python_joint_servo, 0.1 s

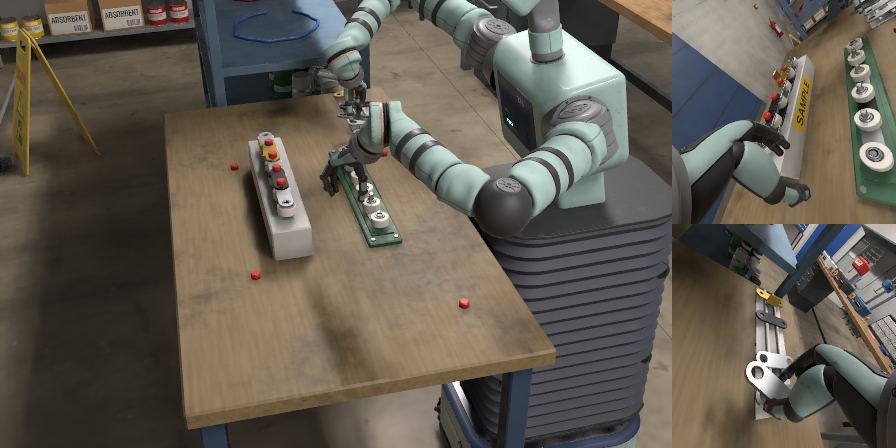R joints 110 90 -108 121 -126 124 -45, 382 -386 70, 6 6 -100, -64 -76 -9, 15, tips 13 20 105, 13 57 105, 5 38 54. L joints 82 63 -55 116 99 -77 50, 505 98 132, 0 0 -100, -71 70 0, 50, tips 13 -8 105, 20 -70 105, 5 -70 105. Torso joints 190. Base. Camera 771 1465 936, -15 -83 -53, -98 20 -4
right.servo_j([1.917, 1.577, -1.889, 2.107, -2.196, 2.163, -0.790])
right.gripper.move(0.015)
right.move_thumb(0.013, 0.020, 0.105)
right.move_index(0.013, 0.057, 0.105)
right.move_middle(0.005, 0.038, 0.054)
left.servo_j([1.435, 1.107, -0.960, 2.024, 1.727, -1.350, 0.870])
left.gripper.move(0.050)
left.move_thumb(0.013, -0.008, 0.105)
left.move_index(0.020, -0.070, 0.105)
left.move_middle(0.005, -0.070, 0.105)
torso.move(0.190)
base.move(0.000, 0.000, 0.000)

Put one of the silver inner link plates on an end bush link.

right.servo_j([1.884, 1.517, -1.811, 2.061, -2.082, 2.165, -0.627])
right.gripper.move(0.000)
right.move_thumb(0.013, 0.027, 0.103)
right.move_index(0.014, 0.050, 0.104)
left.move_thumb(0.013, -0.007, 0.105)
left.move_index(0.020, -0.071, 0.105)
